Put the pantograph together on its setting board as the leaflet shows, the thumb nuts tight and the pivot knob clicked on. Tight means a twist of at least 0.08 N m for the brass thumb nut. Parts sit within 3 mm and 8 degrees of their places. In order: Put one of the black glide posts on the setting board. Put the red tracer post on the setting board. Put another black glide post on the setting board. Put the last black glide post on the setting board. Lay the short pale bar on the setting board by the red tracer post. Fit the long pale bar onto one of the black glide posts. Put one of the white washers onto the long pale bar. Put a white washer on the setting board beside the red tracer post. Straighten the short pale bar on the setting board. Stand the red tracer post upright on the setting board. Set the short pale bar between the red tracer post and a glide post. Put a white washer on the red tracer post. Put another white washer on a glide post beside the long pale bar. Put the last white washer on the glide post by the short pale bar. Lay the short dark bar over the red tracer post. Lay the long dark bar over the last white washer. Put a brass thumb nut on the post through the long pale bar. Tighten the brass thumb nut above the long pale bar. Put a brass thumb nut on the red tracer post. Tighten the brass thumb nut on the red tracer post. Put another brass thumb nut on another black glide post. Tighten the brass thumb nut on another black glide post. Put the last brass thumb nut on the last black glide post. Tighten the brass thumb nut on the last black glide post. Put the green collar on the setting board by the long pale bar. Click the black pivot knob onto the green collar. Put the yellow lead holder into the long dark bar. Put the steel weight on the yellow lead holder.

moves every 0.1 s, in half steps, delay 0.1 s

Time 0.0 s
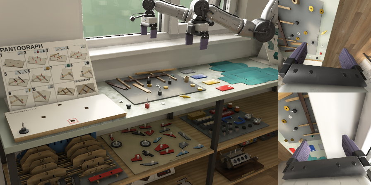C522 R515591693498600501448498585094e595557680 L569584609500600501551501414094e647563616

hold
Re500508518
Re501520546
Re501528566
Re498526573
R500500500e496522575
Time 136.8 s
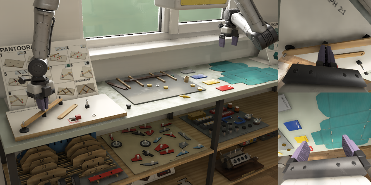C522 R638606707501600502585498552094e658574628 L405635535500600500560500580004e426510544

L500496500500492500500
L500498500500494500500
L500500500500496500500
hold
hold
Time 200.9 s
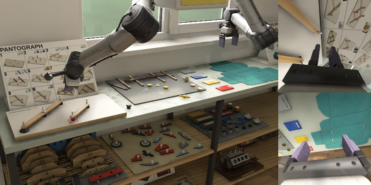C522 R638606707501600502585498552094e658574628 L423618569456568559484430569028e505542510

L477446543523472548500e544526515
L479450524513464545500e546528519
L485460508504458536500e549530521
L495474492497452525500e549530523
L508490481489450511500e547528523
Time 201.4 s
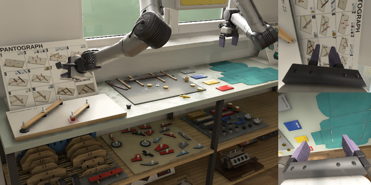C522 R638606707501600502585498552094e658574628 L419607575419541542490420559028e516548514

L523506475482450498500e545526523
L540522476476454484500e543524525
L558536480475462471500e543522527
L573544488474472461500e541520526
L587548501476480450500e537520526
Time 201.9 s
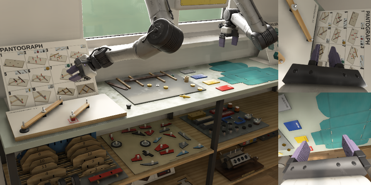C522 R638606707501600502585498552094e658574628 L431613569419559501455438564028e527554521

L596546514478490444500e533518527
L603542525483500439500e531516525
L606534533487508439500e529516523
L605524537492516443500e526514521
R500500500 L599514540496520446500e524510519
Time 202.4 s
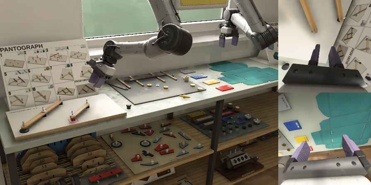C522 R638606707501600502585498552094e658575629 L458623576459591490434478572028e536559527

L591506538501522452500e520508518
L579500538503522457500e516508516
L568498533506522463500e514508515
L553494526505518471500e509506513
L540494520504514477500e507504507
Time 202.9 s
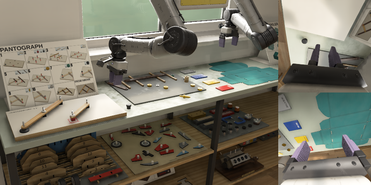C522 R638606707501600502585498552094e658574628 L478623585493600497445498584028e541560532

L526494513504510485500e505502506
L513498507
hold
hold
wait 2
L507496507500500498503
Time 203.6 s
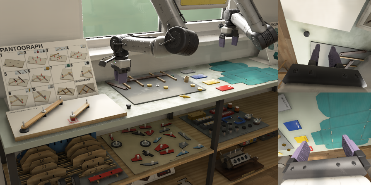C522 R638606707501600502585498552094e658574628 L482622587500600500449500586028e541561532

L516494518
L532490539500500500500
L548488557e534514537
L567492577e548518553
L578498590e535516548
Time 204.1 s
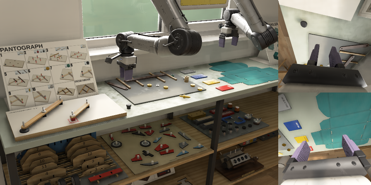C522 R638606707501600502585498552094e658575628 L494620601500600499449500586031e548563540

L585500593e520514540
L582500592e501520530
L584510591500500498500e485530526
L584524589e471536527
L580544584e474538537
